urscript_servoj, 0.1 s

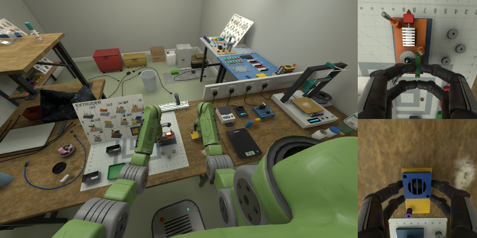R joints 14 -2 46 58 135 127 -54, 514 -302 43, 0 0 -100, -100 7 0, 54, tips 18 -35 146, 18 35 146, -18 35 146, -18 -35 146. L joints -25 28 10 68 130 134 151, 549 -17 69, 0 1 -100, -100 7 0, 4, tips 18 10 131, 18 -10 131, -18 -6 130, -18 6 130. Torso joints 847. Base. Camera 108 -24 789, 60 -18 -78, -29 -96 0
servoj([0.2359, -0.0346, 0.8020, 1.0073, 2.3602, 2.2121, -0.9494]) # right
rq_move(147) # right
set_thumb([0.018, -0.035, 0.146]) # right
set_index([0.018, 0.035, 0.146]) # right
set_middle([-0.018, 0.035, 0.146]) # right
set_ring([-0.018, -0.035, 0.146]) # right
servoj([-0.4312, 0.4806, 0.1821, 1.1826, 2.2693, 2.3388, 2.6338]) # left
rq_move(247) # left
set_thumb([0.018, 0.010, 0.131]) # left
set_index([0.018, -0.010, 0.131]) # left
set_middle([-0.018, -0.006, 0.130]) # left
set_ring([-0.018, 0.006, 0.130]) # left
set_torso([0.847])
set_base([0.000, 0.000, 0.0000])

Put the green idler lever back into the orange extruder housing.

rq_move(177) # right
set_thumb([0.018, -0.028, 0.145]) # right
set_index([0.018, 0.025, 0.144]) # right
set_middle([-0.018, 0.025, 0.144]) # right
set_ring([-0.018, -0.024, 0.144]) # right
rq_move(242) # left
set_thumb([0.018, 0.011, 0.131]) # left
set_index([0.018, -0.011, 0.131]) # left
set_middle([-0.018, -0.008, 0.130]) # left
set_ring([-0.018, 0.007, 0.130]) # left
set_base([0.000, 0.000, -0.0003])
